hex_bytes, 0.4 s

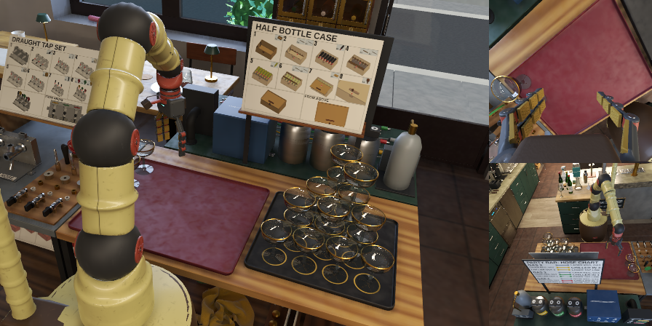R -190 721 1203, 1 100 -1, 61 -2 -79, 110. Camera 944, 4 54 84, 100 -7 0

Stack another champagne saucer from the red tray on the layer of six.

5AE4689D380B80D89E2A2
